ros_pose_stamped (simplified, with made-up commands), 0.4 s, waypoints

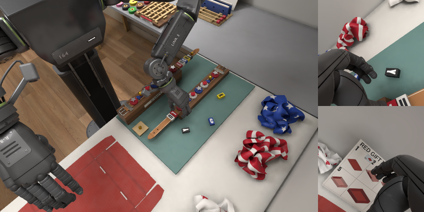R 571 -221 401, 0 0 -100, 100 0 0, 81, tips 13 -10 103, 18 89 104, 3 89 105, -11 90 102, -24 88 86. L 492 142 87, 0 0 -100, -97 -22 0, 36, tips 12 -15 105, 20 -64 105, 5 -64 106, -8 -34 55, -17 -32 50. Base. Camera 772 -135 723, -46 31 -83, 67 74 -9
right_pose: {position: {x: 0.5713, y: -0.2211, z: 0.4009}, orientation: {x: -0.707, y: -0.707, z: 0.001, w: 0.001}}
right_gripper: {position: 0.0806}
right_thumb: {thumb_x: 0.0125, thumb_y: -0.0103, thumb_z: 0.1033}
right_index: {index_x: 0.0177, index_y: 0.0890, index_z: 0.1043}
right_middle: {middle_x: 0.0033, middle_y: 0.0895, middle_z: 0.1053}
right_ring: {ring_x: -0.0106, ring_y: 0.0899, ring_z: 0.1022}
right_little: {little_x: -0.0237, little_y: 0.0879, little_z: 0.0858}
left_pose: {position: {x: 0.4921, y: 0.1420, z: 0.0865}, orientation: {x: 0.782, y: -0.623, z: -0.002, w: 0.000}}
left_gripper: {position: 0.0364}
left_thumb: {thumb_x: 0.0124, thumb_y: -0.0146, thumb_z: 0.1046}
left_index: {index_x: 0.0197, index_y: -0.0636, index_z: 0.1055}
left_middle: {middle_x: 0.0054, middle_y: -0.0638, middle_z: 0.1057}
left_ring: {ring_x: -0.0081, ring_y: -0.0345, ring_z: 0.0545}
left_little: {little_x: -0.0175, little_y: -0.0323, little_z: 0.0497}
base: {forward: 0.0000, left: 0.0000, turn_left: 0.000}

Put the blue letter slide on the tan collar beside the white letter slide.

right_pose: {position: {x: 0.5715, y: -0.2211, z: 0.4007}, orientation: {x: -0.707, y: -0.707, z: 0.002, w: 0.000}}
left_pose: {position: {x: 0.5536, y: 0.1961, z: 0.0870}, orientation: {x: 0.910, y: -0.415, z: -0.001, w: 0.002}}
left_gripper: {position: 0.0366}
left_thumb: {thumb_x: 0.0126, thumb_y: -0.0146, thumb_z: 0.1046}
left_index: {index_x: 0.0196, index_y: -0.0635, index_z: 0.1055}
left_middle: {middle_x: 0.0054, middle_y: -0.0635, middle_z: 0.1057}
left_ring: {ring_x: -0.0081, ring_y: -0.0336, ring_z: 0.0554}
left_little: {little_x: -0.0181, little_y: -0.0324, little_z: 0.0493}
base: {forward: -0.0001, left: 0.0001, turn_left: 0.000}
